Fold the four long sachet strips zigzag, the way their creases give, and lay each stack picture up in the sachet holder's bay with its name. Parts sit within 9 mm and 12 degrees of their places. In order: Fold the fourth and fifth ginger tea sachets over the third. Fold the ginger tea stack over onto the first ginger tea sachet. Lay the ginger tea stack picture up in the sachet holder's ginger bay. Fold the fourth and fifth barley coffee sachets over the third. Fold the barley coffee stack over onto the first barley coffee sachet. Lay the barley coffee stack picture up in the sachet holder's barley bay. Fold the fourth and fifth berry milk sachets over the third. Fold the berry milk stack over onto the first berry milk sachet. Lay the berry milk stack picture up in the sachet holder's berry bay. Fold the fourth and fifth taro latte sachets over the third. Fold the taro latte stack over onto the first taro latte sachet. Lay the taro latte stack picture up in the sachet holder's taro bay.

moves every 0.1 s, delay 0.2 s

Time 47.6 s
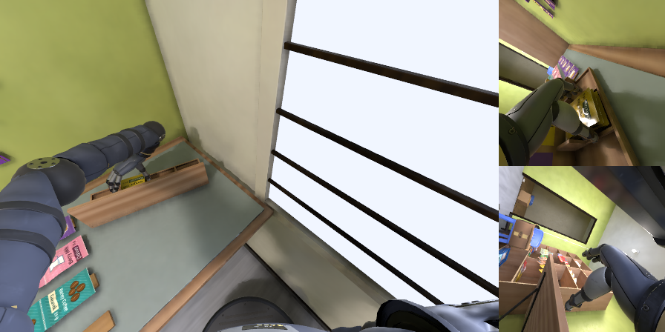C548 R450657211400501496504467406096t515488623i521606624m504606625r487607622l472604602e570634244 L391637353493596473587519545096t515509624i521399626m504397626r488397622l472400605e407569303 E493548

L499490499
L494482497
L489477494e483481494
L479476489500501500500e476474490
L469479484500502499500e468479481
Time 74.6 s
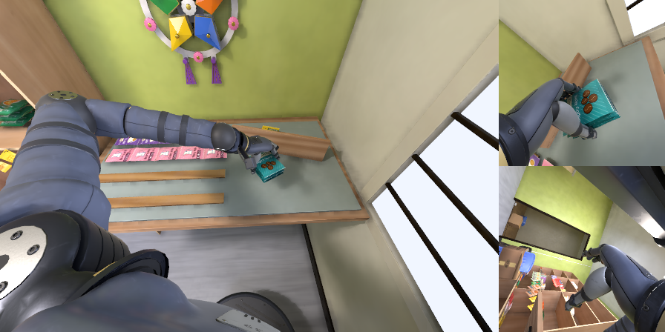C548 R447657240413501550453467418096t515488623i521606624m504606625r487607622l472604602e566633204 L513619359516598510417519447084t515503625i521400626m504408626r487404622l473404607e409553332 E526549

L529493494500518500500
L529493495500518500500
L529493495500518500500e526496509
L529492495500518500500e521514508
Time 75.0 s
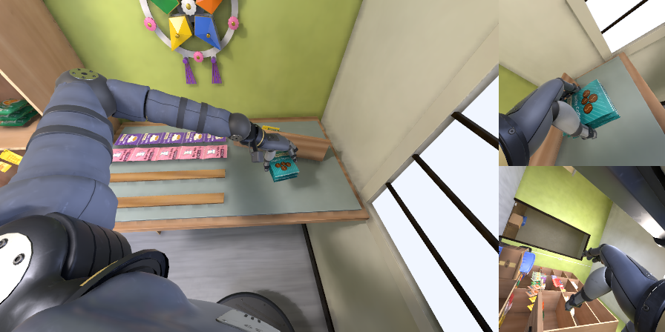C548 R447657240413501550453467418096t515488623i521606624m504606625r487607622l472604602e566633204 L526616356518598505406519472084t515503625i521400626m504408626r487404622l473404607e420545337 E526549

L528494494500519500500e523523508
L529493494500519499500e525522507
L530493494500519499500e529519506
L532493494500519500500
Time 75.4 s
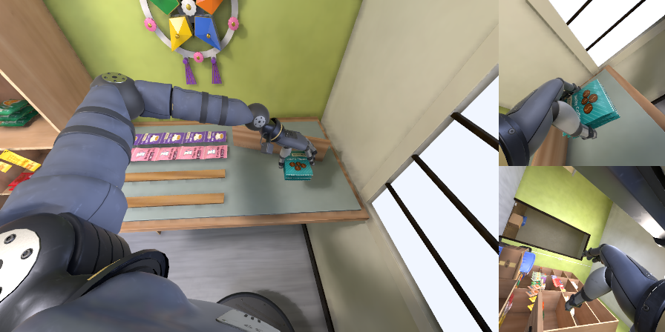C548 R447657240413501550452467418096t515488623i521606624m504606625r487607622l472604602e566633204 L540613354519598499402519502084t515503625i521400626m504408626r487404622l473404607e432548341 E526549

L534492493500518500500
L539491492500516499500
L542490491500513499500
L539491491500508500500e544499497
